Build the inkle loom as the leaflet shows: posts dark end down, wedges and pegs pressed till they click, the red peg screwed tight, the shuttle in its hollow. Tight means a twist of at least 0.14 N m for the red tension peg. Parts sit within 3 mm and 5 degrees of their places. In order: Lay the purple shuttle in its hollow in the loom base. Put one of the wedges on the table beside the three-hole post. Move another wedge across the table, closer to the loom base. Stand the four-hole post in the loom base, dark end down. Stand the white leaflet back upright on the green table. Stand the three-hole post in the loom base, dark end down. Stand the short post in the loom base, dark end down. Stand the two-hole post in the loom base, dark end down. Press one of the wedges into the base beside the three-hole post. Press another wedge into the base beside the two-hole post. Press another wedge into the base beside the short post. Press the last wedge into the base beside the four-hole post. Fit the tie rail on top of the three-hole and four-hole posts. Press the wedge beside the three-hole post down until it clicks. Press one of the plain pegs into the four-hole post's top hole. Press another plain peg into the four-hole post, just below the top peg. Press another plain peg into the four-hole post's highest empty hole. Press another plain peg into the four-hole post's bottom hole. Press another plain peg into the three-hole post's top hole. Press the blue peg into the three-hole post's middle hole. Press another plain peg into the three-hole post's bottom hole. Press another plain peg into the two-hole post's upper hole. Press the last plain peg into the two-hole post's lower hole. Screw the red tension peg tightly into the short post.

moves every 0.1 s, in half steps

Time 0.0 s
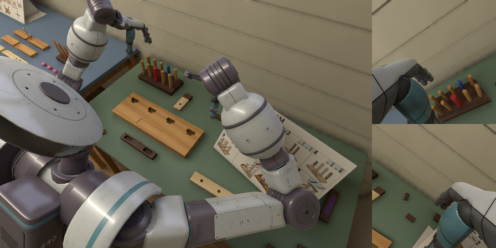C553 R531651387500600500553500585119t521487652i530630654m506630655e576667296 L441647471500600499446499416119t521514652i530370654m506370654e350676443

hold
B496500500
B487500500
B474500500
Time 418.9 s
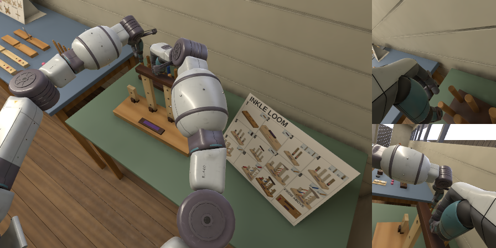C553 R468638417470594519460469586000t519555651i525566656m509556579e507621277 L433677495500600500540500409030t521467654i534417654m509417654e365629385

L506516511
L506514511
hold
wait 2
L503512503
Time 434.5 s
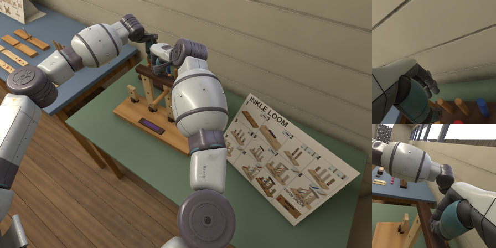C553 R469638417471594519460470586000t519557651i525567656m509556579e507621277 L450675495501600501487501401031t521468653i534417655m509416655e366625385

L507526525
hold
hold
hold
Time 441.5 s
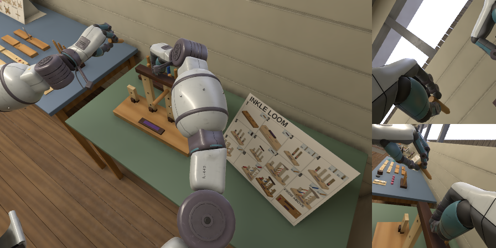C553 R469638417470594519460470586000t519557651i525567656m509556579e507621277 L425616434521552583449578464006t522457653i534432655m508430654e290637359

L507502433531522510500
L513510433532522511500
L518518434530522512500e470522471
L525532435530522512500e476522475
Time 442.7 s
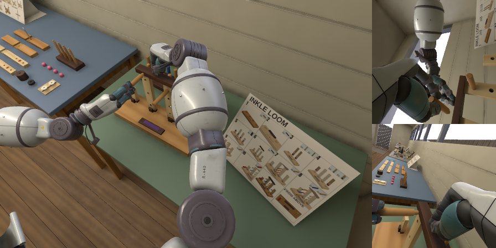C553 R468638417471594519460470586000t519557651i525567656m509556579e507621277 L442639393547511588430565529006t521457653i534432655m508430654e284642354

L550602462515512511500t500489497m500505498
L549600465515510511500t500488496m500506497
L547594465512510510500t500490497i498506498m500505498
L546584474510508509500
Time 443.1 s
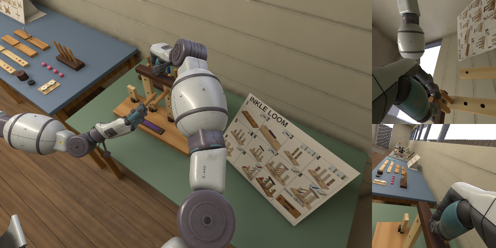C553 R469638417471594519460470586000t519557651i525567656m509556579e507621277 L453660383553504585428555543007t521457653i534432654m509429654e294640362

L543568488509508507500t500489497m500506498
L534544511t500488496i499507497m500506497
L526520524501502504500t500487496i499508497m500507497
L515508522t501486496
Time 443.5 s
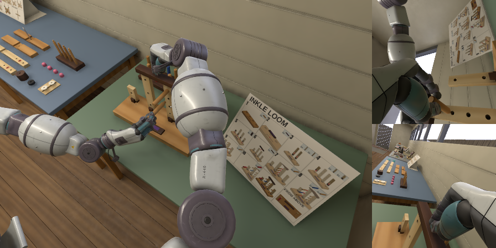C553 R469639417471594519460470586000t519557651i525567656m509556579e507621277 L460668382556502583428551548006t521457653i534432654m509429654e303639368

L507504512t501485495
hold
hold
Lm499508496
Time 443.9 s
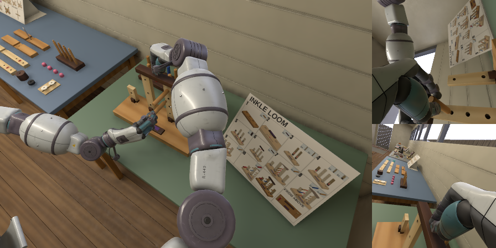C553 R468639417471594519460470586000t519557651i525567656m509556579e507621277 L460668383556502583428550548006t521457653i534432654m509429655e303639368

hold
L503504507
hold
hold
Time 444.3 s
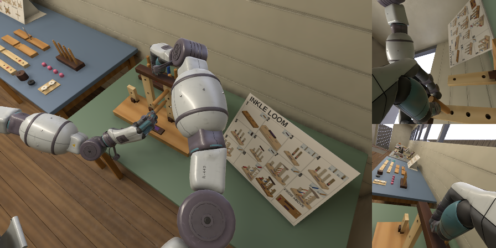C553 R469639417471594519460470586000t519557651i525567656m509556579e507621277 L460668383556502583428550548006t521457653i534432654m509429654e303639368

L501506508
hold
hold
L505506509
L507508512498500501500
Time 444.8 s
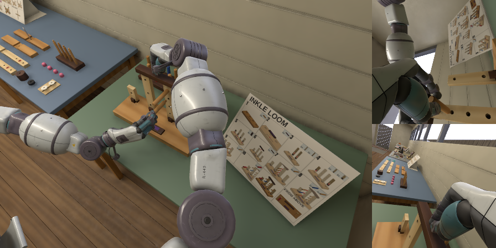C553 R468638417471594519460470586000t519557651i525567656m509556579e507621277 L460668383556502583428550548006t521457653i534432654m509429654e303639368

L509510514
L509512514496498501500
L509512514
L507510512
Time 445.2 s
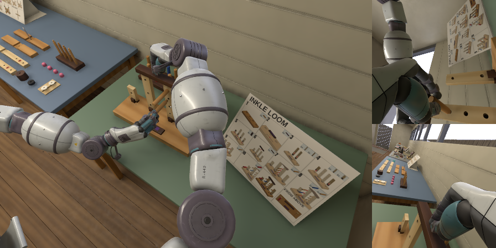C553 R469639417471594519460470586000t519557651i525567656m509556579e507621277 L462669384555503583427551546006t521457653i534432654m509429654e305639369

L505508513
L504506511
L506506511
L506506511
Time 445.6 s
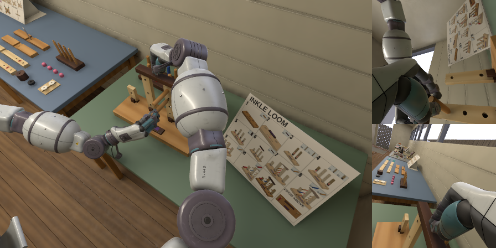C553 R468639417471594519460470586000t519557651i525567656m509556579e507621277 L462669385555503583427551546006t521457653i534432654m509429654e306639370

L507506512
L505506513
L504506511
L505506513t502485495i497509496
L507506514
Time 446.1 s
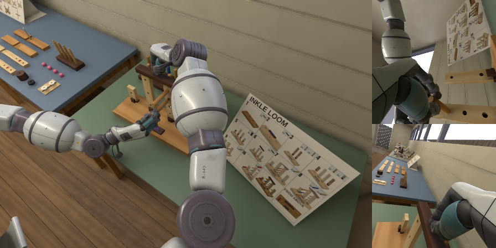C553 R468639417471594519460470586000t519557650i525567656m509556579e507621277 L463669386555504583427551546006t521457652i534432654m509429654e306639370

L503506507
hold
hold
hold
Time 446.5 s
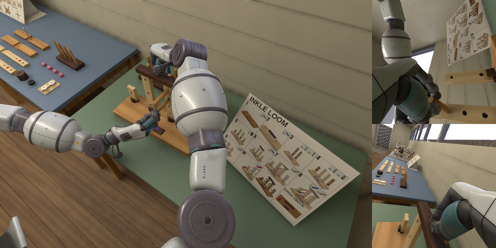C553 R468639417471594519460470586000t519557650i525567656m509556579e507621277 L463669386555504583427551546006t521457652i533432654m509430654e306639370

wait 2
Li498508498
L500506504t501490497i499506498m500505498
L498506501
L498506501
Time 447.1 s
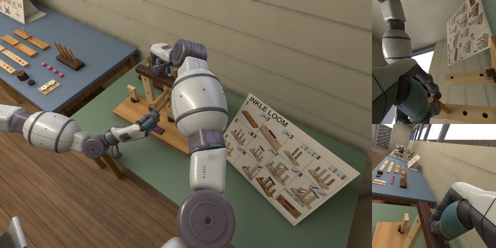C553 R468639417470594519460470586000t519557651i525567656m509556579e507621277 L462669385555504583427551546007t521457652i534432654m509429654e306639370

hold
hold
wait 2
L502506506502502499500
hold
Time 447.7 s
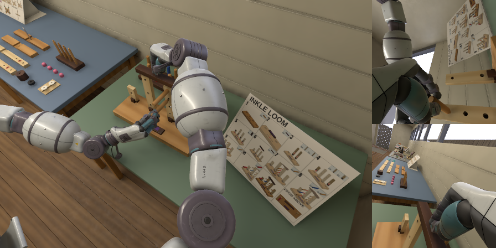C553 R469639417471594519460470586000t519557651i525567656m509556579e507621277 L462669385556502583428550547007t521457652i534432654m509429654e305639370

L502506506502502499500
L502506506502500499500
L504506509
L506506511
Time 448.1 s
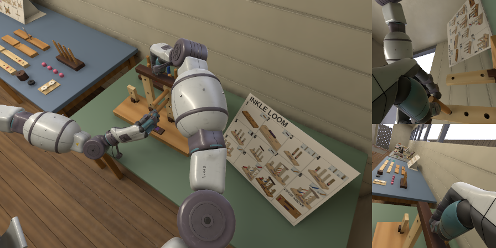C553 R468639417471594519460470586000t519557651i525567656m509556579e507621277 L462669385556501583428550548007t521457652i534432654m509429654e306639370

L507506512
hold
L504506511
L504506511
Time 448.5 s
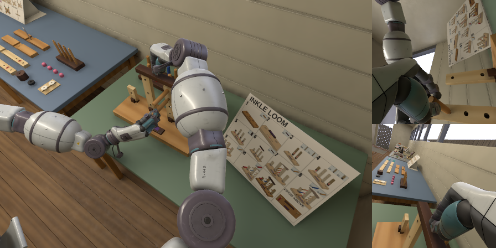C553 R468639417471594519460470586000t519557651i525567656m509556579e507621277 L463669386556501583428550548007t521457652i534432654m509429654e306639370

L507506512
L507508512
hold
L504506511
Lt501488497i498507498m500507497
Lt501489497m500506497
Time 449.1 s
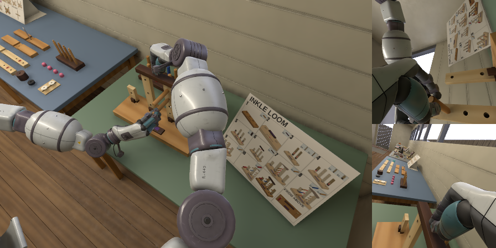C553 R468639417471594519460470586000t519557650i525567656m509556579e507621277 L464669387556501583428550548006t521457652i534432654m509429654e307639370

Lt501487496i498507497m500507497
Lt502485496i498508497
Lt502484495m499508496
hold
L502508510
hold
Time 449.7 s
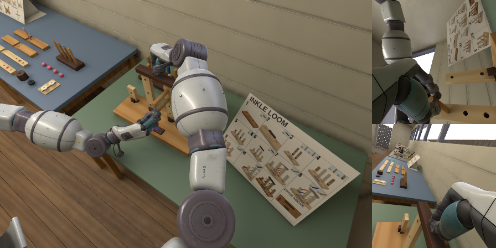C553 R468639417471594519460470586000t519557650i525567656m509556579e507621277 L464669387556501583428550548006t521457653i534432654m509430654e307639370

L504506511
L507506514
L507506514
L508508516
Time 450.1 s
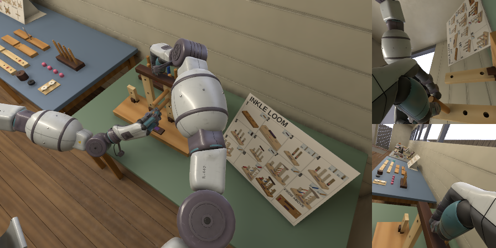C553 R468639417471594519460470586000t519557650i525567656m509556579e507621277 L464669388556501583428550548006t521457653i534432654m509430654e307639371

L507506514
L506506517
L507506519
L507508519
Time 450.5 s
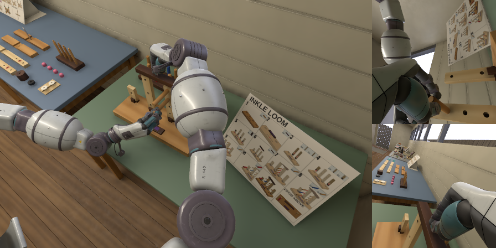C553 R468639417471594519460470586000t518557650i525567656m509556579e507621277 L464669388556501583428550548006t521457652i534432654m509430654e307639371

L510508520
L510508520
L510506522
L511506524
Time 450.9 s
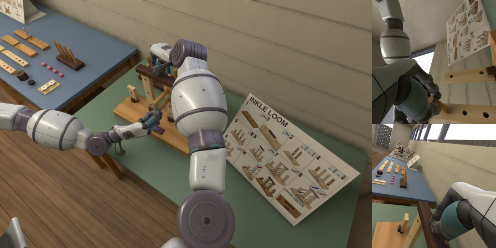C553 R469639417471594519460469586000t518557650i525567656m509556579e507621277 L465669389556501583428550548006t521457652i534432654m509430654e308639371

hold
R500542513 L507508519
L507508519
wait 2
L504508511t501492498i499505498m500504498
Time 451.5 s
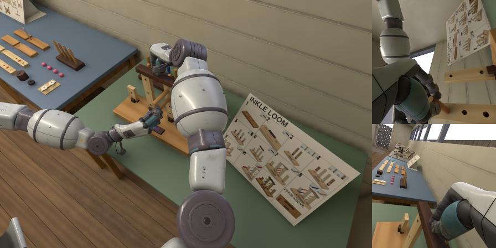C553 R469639417471594520460469586000t518557650i525567656m509556579e507621277 L465669389556501583428550548006t521457652i534432654m509430654e309639371

L501508508t501500500i500501500m500501500
L501506508t500501500i500499500m500499500
hold
L504506509t500501500i500499500m500499500
Li500499500m500498500
Lt500505500i500495500m500494500
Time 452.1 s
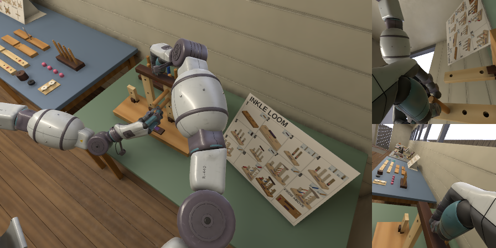C553 R469639417470594519460470586000t519557650i525567656m509556579e507621277 L465669389556501583428550548010t521460653i534430655m509428654e308639371

Lt500509500i499490499m500489500
Li499486499
Lt500504500i500491500m500495500
Lt500499500i500497500
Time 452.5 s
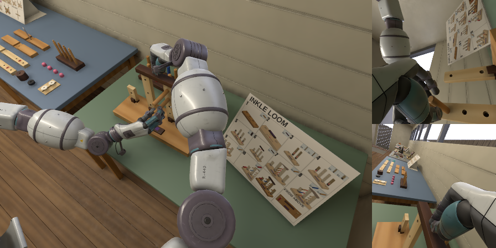C553 R469639417470594519460470586000t519557650i525567656m509556579e507621277 L465669389556501583428550548030t521468653i533417654m509417654e308639371

L497506499t500500501i500500501m500499501
L485506484
L466498478493500498500t500501500
L446482488485498493500
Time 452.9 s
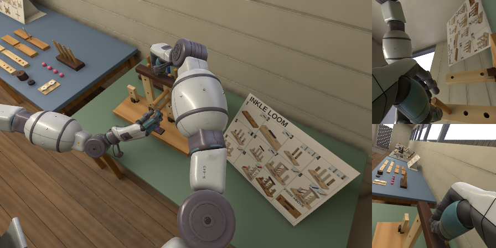C553 R469639417470594519460470586000t519557650i526567656m509556579e507621277 L462668386556502583428551547030t521468654i533417655m509416655e305640369

L431464511474494488500
L428454529467492487500
L429450544465492485500
L432448551464492484500e422510433
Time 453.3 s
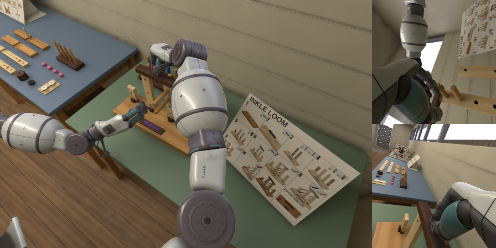C553 R469639417470594519460470586000t519557650i526567656m509556579e507621277 L449661388553512584431563535031t521468653i533417655m509416655e289640358

L432450558462490484500e429518435
L435450561462490484500
L437454566462490484500
L443456577465488485500
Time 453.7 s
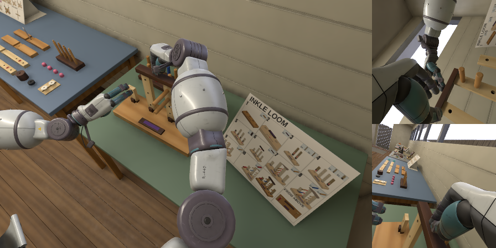C553 R469639417470594519460470586000t519557650i526567656m509556579e507621277 L434649399550530581438578509031t521468653i533417655m509416655e276643346

L452464593463486488500
L466476609465486492500
L478488619468486495500
L491496625471486496500e527486533
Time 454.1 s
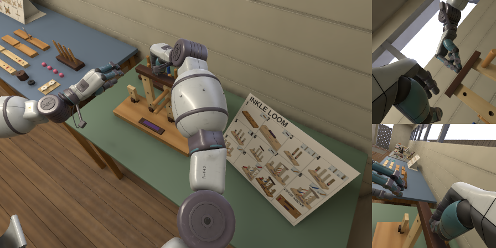C553 R468639417471594519460470586000t519557650i526567656m509556579e507621277 L426643415546544577443581487031t521468653i533417655m509416655e274641344

L496502627470484499500e537488542
L499504629470482499500e543490546
L497508629468482501500
L497510629468482501500
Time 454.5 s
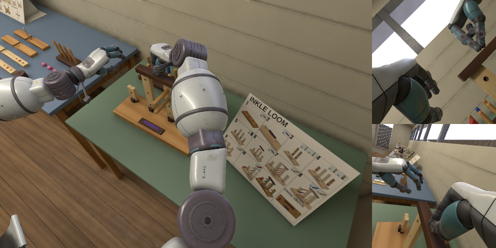C553 R469639417471594519460470586000t519557650i526567656m509556579e507621277 L424643438539559571447577465031t521468653i533417655m509416655e282639352

L501516623466480500500
L509524614466478500500
L518534598467478502500
L526544582465478503500
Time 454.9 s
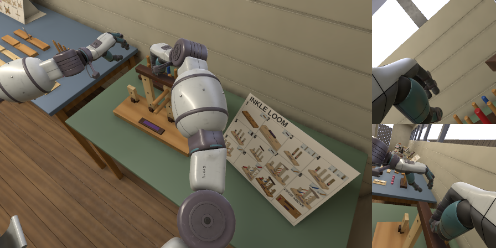C553 R469639417471594519460470586000t519557650i526567656m509556579e507621277 L424645460531574560454567441031t521468653i533417655m509416655e294635362

L533552566465478504500
L540560555465476504500
L544564548466476506500
L546566543467476508500
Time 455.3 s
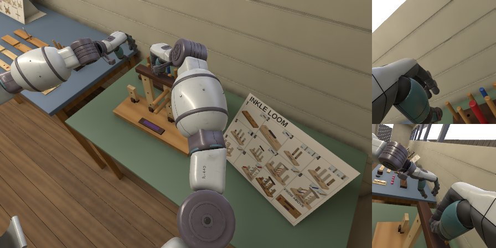C553 R469639417471594519460470586000t519557650i526567656m509556579e507621277 L430656472521589541465546419031t521468653i533417655m509416655e309634372

L546566543467478508500e593484542
L545566545466478511500e598482538
L544562550466478513500e608482537
L544560550467480515500
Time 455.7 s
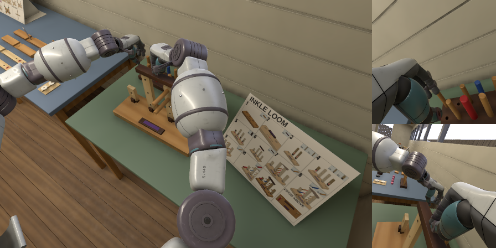C553 R468639417471594519460470586000t519557650i526567656m509556579e507621277 L437666477512596524474527407031t521468653i533417655m509416655e328631380

L539556547471482513500
L533550543474484512500
L526540535480486510500
L521530528486490507500
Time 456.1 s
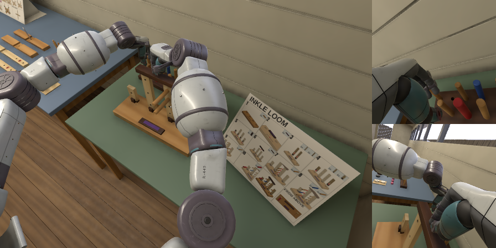C553 R469639417471594519460470586000t519557650i526567656m509556579e507621277 L444675485503600504486504401031t521468653i533417655m509416655e349630384

L512524521492494507500
hold
L504512509499500503500
hold
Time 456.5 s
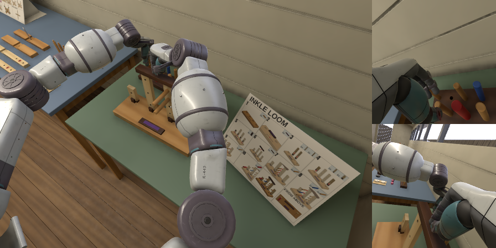C553 R468639417470594519460470586000t519557650i526567656m509556579e507621277 L445677486500600500488500401031t521468653i533417655m509416655e355630385

L503510507
hold
hold
L501512508
L501514508
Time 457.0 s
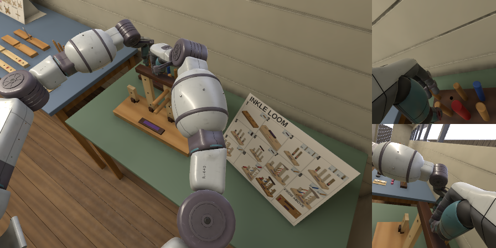C553 R469639417470594519460470586000t519557650i526567656m509556579e507621277 L445677487499600500488500401031t521468653i533417655m509416655e355630385

hold
hold
hold
L503518507
L503526507
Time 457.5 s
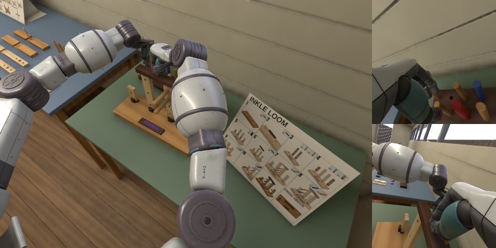C553 R469639417470594519460470586000t519557650i526567656m509556579e507621277 L445678487499600500488500401031t521468653i533417655m509416655e355630385

L502536506497500499500
L502536506
L500536506e496504500
L502534506
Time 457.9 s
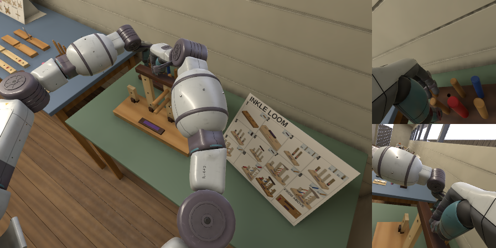C553 R469639417470594519460470586000t519557650i526567656m509556579e507621277 L445684486500600499488499401031t521468653i533417655m509416655e355632385

L503528507
L503522507
L503516507
hold
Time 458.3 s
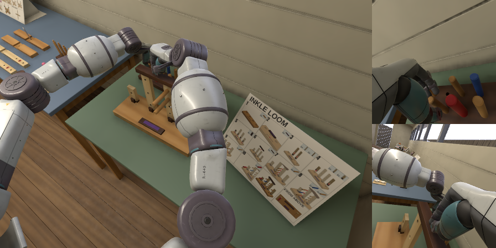C553 R469639417470594519460470586000t519557650i526567656m509556579e507621277 L445686486500600499488499401031t521468653i533417655m509416655e354632385

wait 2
Lt500497500i500505499m500504499
Lt500495500i500506499m500506499
Li500506500
Lt500496500i500504500m500504500
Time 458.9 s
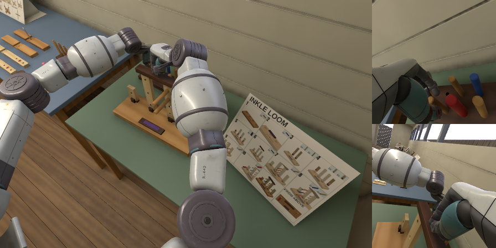C553 R469639417470594519460470586000t519557650i526567656m509556579e507621277 L445686486500600499488499401021t521464653i533422654m509422654e354632385

Lt500496500i500504500m500504500
Li500505500m500504500
Lt500496500m500504500
Lt500496500i500504500m501504500
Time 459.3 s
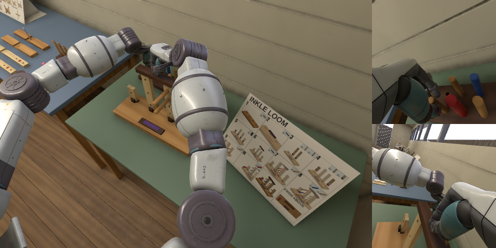C553 R469639417470594519460470586000t519557650i526567656m509556579e507621277 L445686486500600499488499401013t521460653i533427655m509426654e354632385

Lt500499500i500505500m501499500
Lt500501500i500505500m500499500
Li500505500
Lt500496499i500501499m500502499
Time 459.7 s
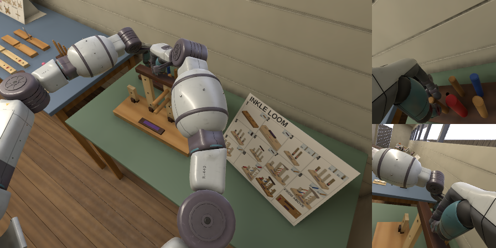C553 R469639417470594519460470586000t519557650i526567656m509556579e507621277 L445686486500600499488499401011t521460653i533432655m509425655e354632385

Lt501490498i499502499m500504499
hold
Lt501491497i499504498m499505498
L502506506t500490497i499506498m499507497
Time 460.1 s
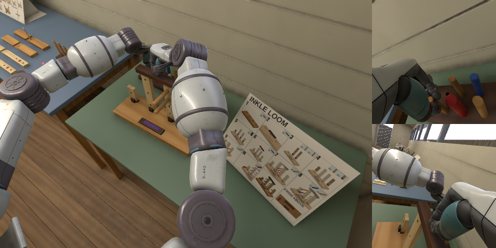C553 R469639417470594519460470586000t519557650i526567656m509556579e507621277 L445686486500600499488499401007t522457653i533433654m509425655e354632385

L502490506
L496472508500500500500t500489497m500507497
L476468511507506502500
L452482516515516505500
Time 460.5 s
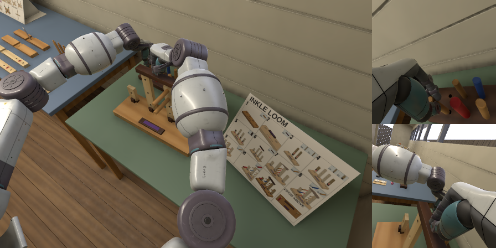C553 R469639417470594519460470586000t519557650i526567656m509556579e507621277 L443680487500600501487501401006t522456653i533435654m509426654e352631385

L430508518521522509500t501488496m500508497
L421528517523526511500t501487496i499504498m499509497e401512482
L423528505524528512500t501486495i499505498e397508477
L429512493523530515500t501485495m499510496
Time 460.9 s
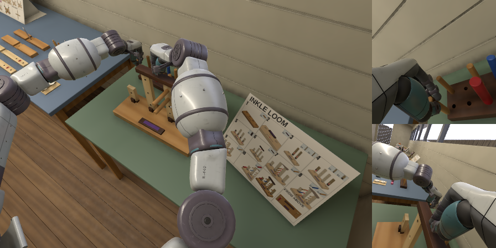C553 R469639417470594519460470586000t519557650i526567656m509556579e507621277 L428681489494598518469515406005t522456653i533435653m508426655e334633381

L440488476522528518500
L444474465518528521500m500511495
L453454456517528522500
L457444448515528522500
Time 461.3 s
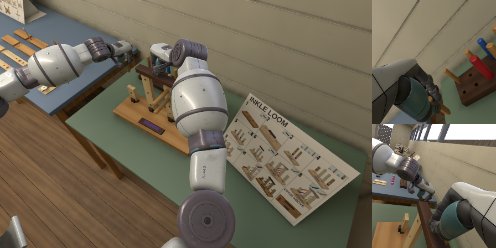C553 R469639417470594519460470586000t519557650i526567656m509556579e507621277 L416675482487593535449523417004t522455652i533436653m509426655e316633375

L466438438517526522500
L472442431517526523500
L483450425517528522500
L493460419516530520500
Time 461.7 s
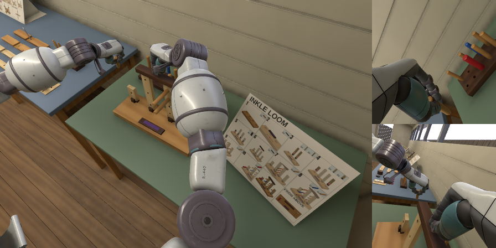C553 R469639417470594519460470586000t519557650i526567656m509556579e507621277 L410661468481585550431525432004t522455652i533436653m509426655e302634368

L503476411517530517500
L512486406520530514500
L520500401521530511500t499486496
L530512399521532509500
